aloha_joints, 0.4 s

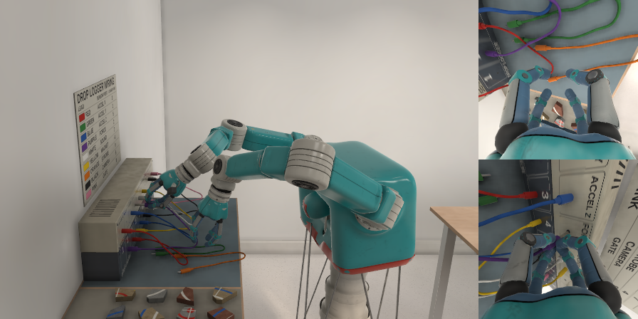R joints 110 24 -81 72 -124 81 -50, 654 -13 133, 76 -12 -64, 33 -77 54, 6, tips 0 -15 122, 5 0 118, 0 5 118, -13 0 122. L joints 125 56 -106 108 -81 61 -69, 511 144 82, 34 -5 -94, -76 -60 -24, 36, tips 0 25 123, 25 0 123, 0 -25 123, -25 0 123. Torso joints 280. Base. Camera 607 1255 650, -17 -94 -29, -99 17 2
[2.184, 0.976, -1.844, 1.888, -1.409, 1.064, -1.204, 0.29, 0.000, 0.025, 0.123, 0.025, 0.000, 0.123, 0.000, -0.025, 0.123, -0.025, 0.000, 0.123, 1.921, 0.418, -1.416, 1.264, -2.163, 1.409, -0.865, 0.05, 0.000, -0.015, 0.122, 0.005, 0.000, 0.118, 0.000, 0.005, 0.118, -0.013, 0.000, 0.122, 0.280, 0.000, 0.000, 0.000]

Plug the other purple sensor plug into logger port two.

[2.185, 0.975, -1.844, 1.888, -1.409, 1.064, -1.203, 0.28, 0.000, 0.025, 0.123, 0.025, 0.000, 0.123, 0.000, -0.025, 0.123, -0.025, 0.000, 0.123, 1.918, 0.409, -1.418, 1.230, -2.164, 1.392, -0.885, 0.00, -0.001, 0.007, 0.108, -0.018, 0.000, 0.099, 0.000, -0.018, 0.099, 0.019, 0.002, 0.096, 0.280, 0.000, 0.000, -0.001]
